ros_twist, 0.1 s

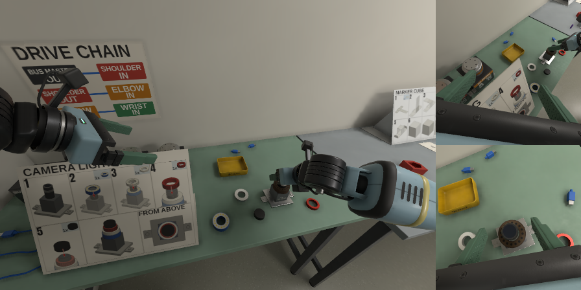R 534 -250 119, 64 0 -77, 1 -100 0, 78. L 457 168 335, 59 -51 -63, -73 -67 -14, 110. Base. Camera 163 -3 546, 80 -3 -60, -4 -100 0

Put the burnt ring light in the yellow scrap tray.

right_twist: {linear: {x: 0.001, y: -0.004, z: -0.084}, angular: {x: 0.00, y: 0.00, z: 0.00}}
right_gripper: {position: 0.078}
left_twist: {linear: {x: 0.000, y: 0.000, z: 0.000}, angular: {x: 0.00, y: 0.00, z: 0.00}}
left_gripper: {position: 0.110}
cmd_vel: {linear: {x: 0.000, y: 0.000}, angular: {z: 0.00}}
